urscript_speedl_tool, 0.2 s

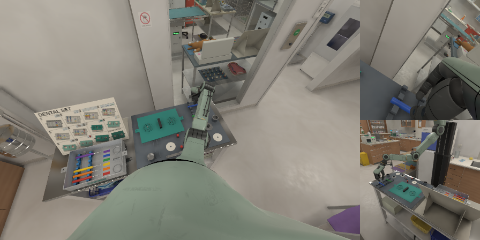R 109 757 708, -1 100 0, -25 0 97, 6, tips 19 39 149, 21 75 150, 8 53 90, -13 49 80. Base. Camera 1699, 0 82 57, 100 0 0

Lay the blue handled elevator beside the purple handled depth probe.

speedl(in_tool([-0.064, 0.018, 0.082, 0.04, -0.01, -0.01]), a=5)
rq_move(241)
set_thumb([0.000, 0.000, 0.000])
set_index([0.000, 0.000, 0.000])
set_middle([0.000, 0.000, 0.000])
set_ring([0.000, 0.000, 0.000])
set_base([0.000, 0.000, 0.00])
